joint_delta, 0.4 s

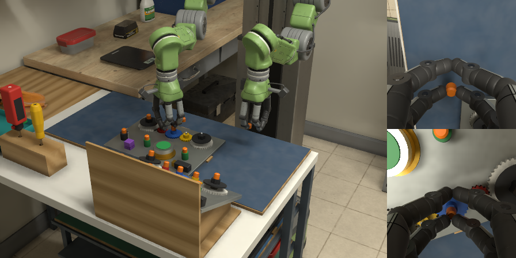R joints -26 11 40 54 131 133 -98, 521 15 66, 0 0 -100, -26 -96 0, 0, tips 18 -5 147, 18 9 147, -18 7 147, -18 -9 146. L joints 8 -29 58 87 114 156 -68, 402 243 89, 0 0 -100, 99 12 0, 0, tips 19 6 145, 18 -6 145, -18 -12 147, -18 12 146. Torso joints 792. Base. Camera 1470 883 793, -67 -54 -50, -63 78 -1

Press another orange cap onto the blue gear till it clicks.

R500504498498501499501500t500506497i500491497m500491496r500507497 L499500501499499501500500t500492496i500511495m500516493r500484493 B500500500
